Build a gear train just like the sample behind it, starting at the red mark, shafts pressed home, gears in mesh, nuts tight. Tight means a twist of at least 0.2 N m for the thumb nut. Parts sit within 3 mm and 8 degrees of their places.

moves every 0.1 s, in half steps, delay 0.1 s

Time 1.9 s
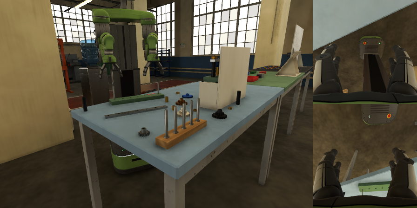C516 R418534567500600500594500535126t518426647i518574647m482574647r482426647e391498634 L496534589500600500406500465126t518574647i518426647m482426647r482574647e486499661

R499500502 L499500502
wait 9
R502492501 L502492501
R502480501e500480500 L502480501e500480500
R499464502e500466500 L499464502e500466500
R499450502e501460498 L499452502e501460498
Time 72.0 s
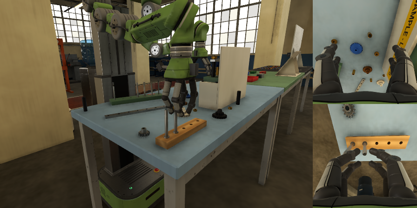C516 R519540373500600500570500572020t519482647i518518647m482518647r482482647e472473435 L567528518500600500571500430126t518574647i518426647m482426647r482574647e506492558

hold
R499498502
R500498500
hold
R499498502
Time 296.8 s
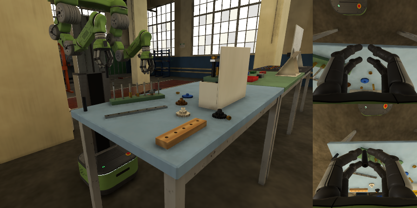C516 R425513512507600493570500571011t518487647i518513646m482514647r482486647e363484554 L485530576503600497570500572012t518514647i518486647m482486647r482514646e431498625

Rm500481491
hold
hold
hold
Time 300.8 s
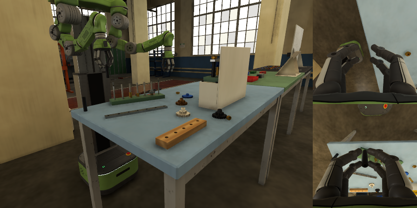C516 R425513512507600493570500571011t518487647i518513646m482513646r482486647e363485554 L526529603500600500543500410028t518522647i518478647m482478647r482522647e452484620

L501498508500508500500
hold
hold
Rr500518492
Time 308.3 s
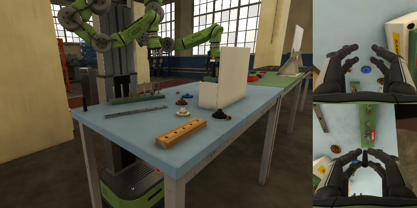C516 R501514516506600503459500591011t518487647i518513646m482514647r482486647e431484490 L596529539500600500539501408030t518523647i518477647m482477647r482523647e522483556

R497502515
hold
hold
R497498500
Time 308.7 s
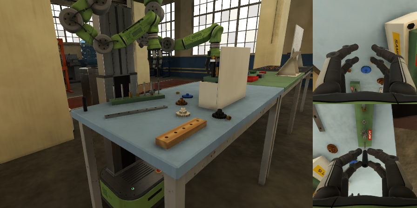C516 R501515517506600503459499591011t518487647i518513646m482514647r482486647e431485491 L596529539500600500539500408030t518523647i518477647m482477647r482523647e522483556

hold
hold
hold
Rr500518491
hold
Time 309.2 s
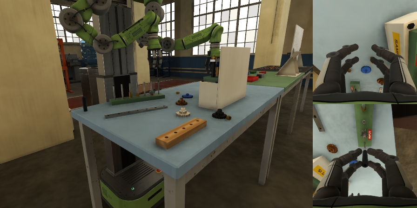C516 R501515518506600503459499591011t518487647i518513646m482514647r482486647e431485491 L596529539500600500539500408030t518523647i518477647m482477647r482523647e522483556

hold
hold
Rm500481492r500517492
R496500499
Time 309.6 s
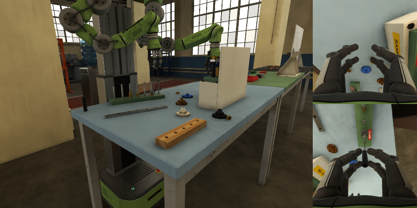C516 R501515518506600503459499591011t518487647i518513646m482514647r482487646e431485491 L596529539500600500539500408030t518523647i518477647m482477647r482523647e522483556

R494504498
R496506499
R497506500
R497504500
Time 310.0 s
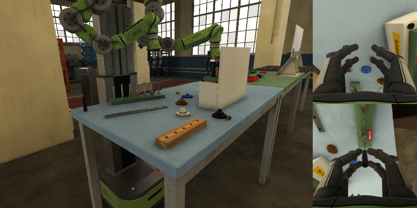C516 R500516517506600503459499591011t518487647i518513646m482514647r482487646e431486490 L596529539500600500539500408030t518523647i518477647m482477647r482523647e522483556

Rr500517493
R497500500
R497500500
hold
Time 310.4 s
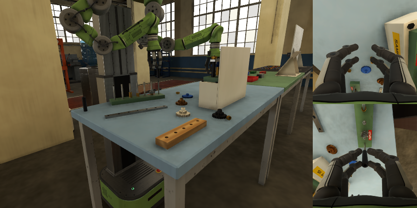C516 R500517517506600503459499591011t518487647i518513646m482514647r482486646e431486490 L596529539500600500539500408030t518523647i518477647m482477647r482523647e522483556

hold
R498500503
Rm500481492
R498500503m500481491
hold
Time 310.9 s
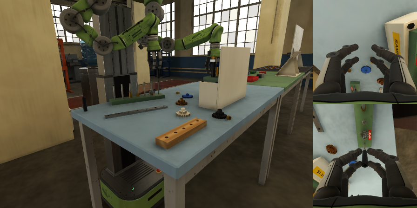C516 R500517518506600503459499591011t518487647i518513646m482513647r482486646e431486490 L596529539500600500539500408030t518523647i518477647m482477647r482523647e522483556

hold
hold
hold
hold
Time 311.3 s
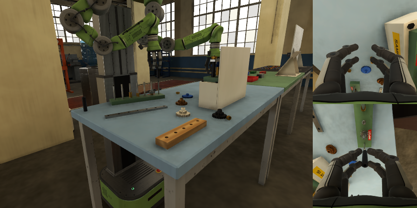C516 R500517518506600503459499591011t518487647i518513646m482513646r482486647e431486490 L596529539500600500539500408030t518523647i518477647m482477647r482523647e522483556

R497500500
R498502499m500482492
R498504499
R497504500
R497504500
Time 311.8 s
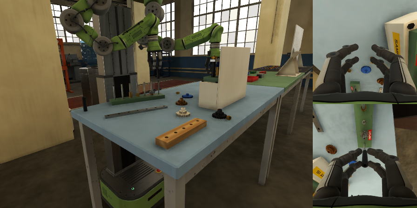C516 R500518518506600503459499591011t518487647i518513646m482513646r482486647e431487490 L596529539500600500539500408030t518523647i518477647m482477647r482523647e522483556

hold
R497504500r500518493
R497504500
R497504500
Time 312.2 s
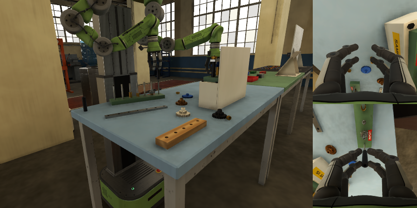C516 R500519518506600503459499591011t518487647i518513646m482513646r482486647e431488490 L596529539500600500539500408030t518523647i518477647m482477647r482523647e522483556

hold
R497500500m500483492r500519492
hold
hold
R497504500
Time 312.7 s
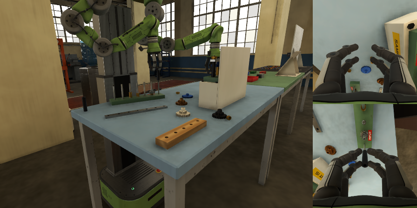C516 R500519518506600503459499591011t518487647i518513646m482513646r482486647e431488490 L596529539500600500539500408030t518523647i518477647m482477647r482523647e522483556

R497510500
R497518500
R497522500
R497528500
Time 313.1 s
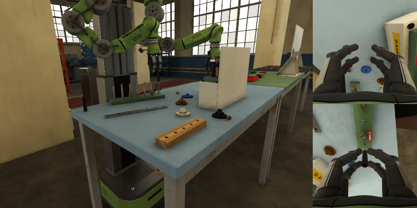C516 R500523518506600503459499591011t518487647i518513646m482513646r482486647e430491490 L596529539500600500539500408030t518523647i518477647m482477647r482523647e522483556

R497530500e492510497
R497532500
R497532500r500519491
R497532500
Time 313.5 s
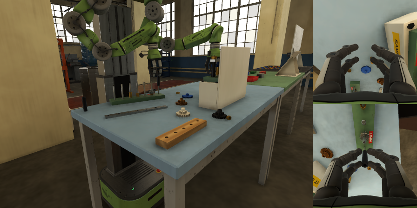C516 R500530518506600503459499591011t518487647i518513646m482513646r482486647e429495490 L596529539500600500539500408030t518523647i518477647m482477647r482523647e522483556

R497530500
R497530500
R496532502
R499528502
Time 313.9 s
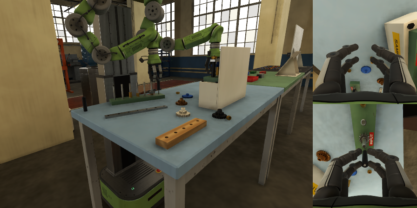C516 R500538518506600503459499591011t518487647i518513646m482513646r482486647e428499489 L596529539500600500539501408030t518523647i518477647m482477647r482523647e522483556

R499522502
R497516500
R497512500
R499506502
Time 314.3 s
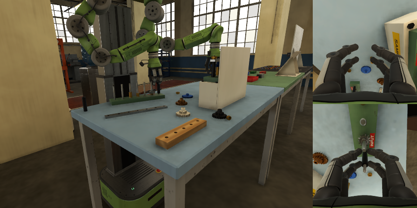C516 R500542518506600503459499591011t518487647i518513646m482513646r482486646e427501489 L596529539500600500539501408030t518523647i518477647m482477647r482523647e522483556

hold
hold
R497500500
R497502500t500497500i500503500m500486493r500516492
Rt500492500i500508500m500493494r500510493
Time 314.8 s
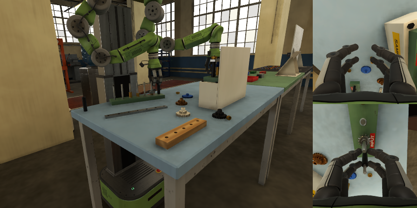C516 R500542518506600503459499591013t518485647i518514646m482514646r482486646e427501489 L596529539500600500539501408030t518523647i518477647m482477647r482523647e522483556

Rt500491500i500509501m500495495r500507494
Rm500497496r500505495
Ri500504500m500498497r500504496
Rm500499498r500502498
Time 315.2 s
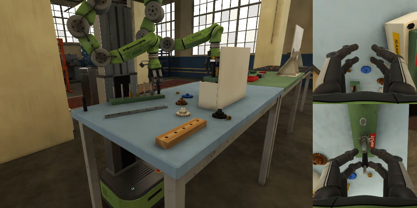C516 R500542518506600503459499591029t518477647i518522647m482515643r482486643e427501489 L596529539500600500539501408030t518523647i518477647m482477647r482523647e522483556

Rm500501500r500501499
R499488502m500502501r500499500
R499474502m500503501r500498501
R497460500m500505502r500497502
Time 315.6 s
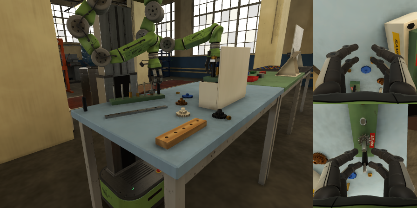C516 R501539518506600504459499591030t518477647i518523646m482517644r482485643e428500489 L596529539500600500539501408030t518523647i518477647m482477647r482523647e522483556

R497454498m500506503r500494503
R502456487r500494503
R507464473r500495502
R514478453
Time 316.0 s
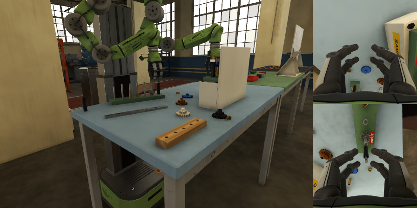C516 R501530515506600504459499591030t518477647i518523646m482522647r482479646e429495490 L596529539500600500539500408030t518523647i518477647m482477647r482523647e522483556

R519490437
R518498439
R514498453
R506498475
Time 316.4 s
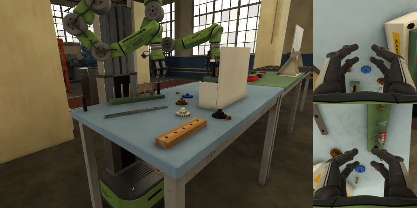C516 R505529503506600504459499591030t518477647i518523646m482522647r482477647e430494491 L596529539500600500539500408030t518523647i518477647m482477647r482523647e522483556

R502498491
hold
hold
hold
L495498504 B502500500
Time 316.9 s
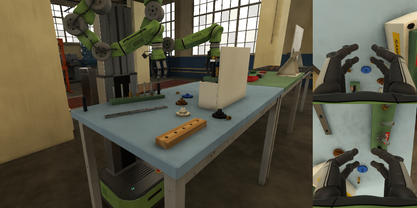C516 R506529502506600504459499591030t518477647i518523646m482522647r482477647e430494491 L596529539500600500539500408030t518523647i518477647m482477647r482523647e522483556

L490498507 B505500500
L487500511 B508500500
Re496492499 L485500514e493504502 B510500500
L484500515 B512500500
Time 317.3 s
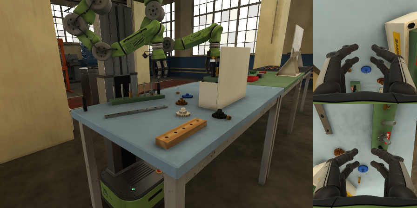C516 R507529500506600503459500591030t518477647i518523646m482522647r482477647e432493489 L595529539500600500539500408030t518523647i518477647m482477647r482523647e522484555

L480500517 B514500500
L477500518 B514500500
L480500517 B513500500
L481498516 B512500500
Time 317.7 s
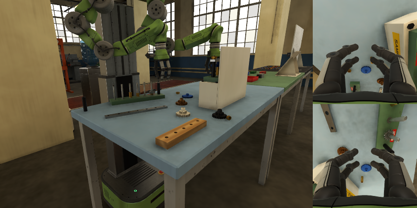C516 R512529496506600503459499591030t518477647i518523646m482522647r482477647e436493484 L595530539500600500539500408030t518523647i518477647m482477647r482523647e521484553

L485498514 B510500500
L488498509 B506500500
L491500506 B503500500
hold
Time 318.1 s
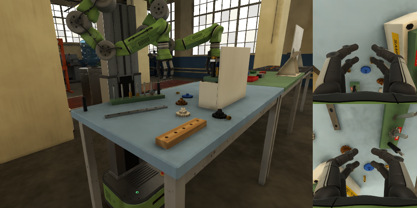C516 R515529493506600504459499591030t518477647i518523646m482522647r482477647e438493482 L596530539500600500539500408030t518523647i518477647m482477647r482523647e521484551

hold
hold
hold
R503502490500496500500
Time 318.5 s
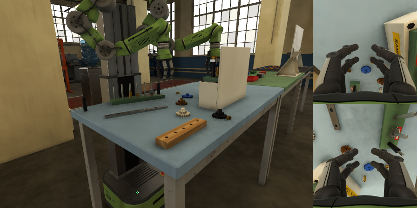C516 R514529494506600503459499591030t518477647i518523646m482522647r482477647e438493482 L595529539500600500539500408030t518523647i518477647m482477647r482523647e521484551

R504502478500490500500
R508504466499484502500
R512506454499480502500
R517508440497474500500
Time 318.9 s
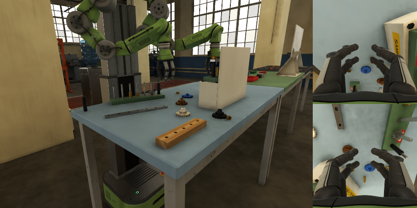C516 R517530486505600504449499586030t518477647i518523646m482522647r482477647e440492483 L596529539500600500539500408030t518523647i518477647m482477647r482523647e521484551

R519510430497468500500
R521510424497466500500
R522510419496466502500
R522510419494466501500
